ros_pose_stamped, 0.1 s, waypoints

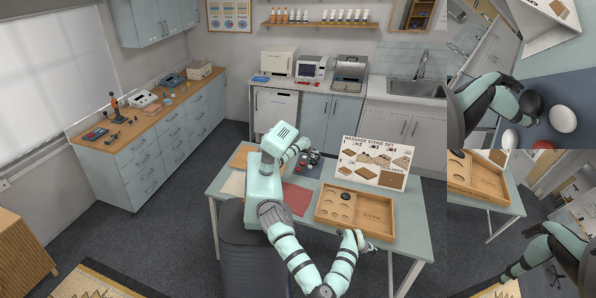R 453 -214 188, 0 0 -100, 94 35 0, 81, tips 13 -10 103, 18 89 104, 3 90 105. L 426 682 39, 0 0 -100, -92 -39 0, 62, tips 13 -2 105, 18 -76 105, 4 -77 105. Base. Camera -28 -966 1296, -11 81 -57, 99 9 -6
right_pose: {position: {x: 0.4532, y: -0.2141, z: 0.1883}, orientation: {x: 0.572, y: 0.820, z: 0.000, w: 0.001}}
right_gripper: {position: 0.0806}
right_thumb: {thumb_x: 0.0127, thumb_y: -0.0104, thumb_z: 0.1033}
right_index: {index_x: 0.0178, index_y: 0.0890, index_z: 0.1043}
right_middle: {middle_x: 0.0034, middle_y: 0.0896, middle_z: 0.1053}
left_pose: {position: {x: 0.4262, y: 0.6823, z: 0.0388}, orientation: {x: 0.834, y: -0.552, z: -0.002, w: 0.001}}
left_gripper: {position: 0.0620}
left_thumb: {thumb_x: 0.0131, thumb_y: -0.0018, thumb_z: 0.1046}
left_index: {index_x: 0.0181, index_y: -0.0762, index_z: 0.1053}
left_middle: {middle_x: 0.0036, middle_y: -0.0766, middle_z: 0.1050}
base: {forward: 0.0000, left: 0.0000, turn_left: 0.000}

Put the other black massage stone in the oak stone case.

right_pose: {position: {x: 0.4534, y: -0.2139, z: 0.1881}, orientation: {x: 0.572, y: 0.820, z: -0.002, w: 0.000}}
right_thumb: {thumb_x: 0.0126, thumb_y: -0.0103, thumb_z: 0.1033}
left_pose: {position: {x: 0.4256, y: 0.6823, z: 0.0300}, orientation: {x: 0.834, y: -0.552, z: -0.002, w: 0.000}}
left_gripper: {position: 0.0577}
left_thumb: {thumb_x: 0.0129, thumb_y: -0.0033, thumb_z: 0.1045}
left_index: {index_x: 0.0181, index_y: -0.0739, index_z: 0.1053}
left_middle: {middle_x: 0.0039, middle_y: -0.0751, middle_z: 0.1050}
base: {forward: 0.0007, left: -0.0002, turn_left: 0.000}
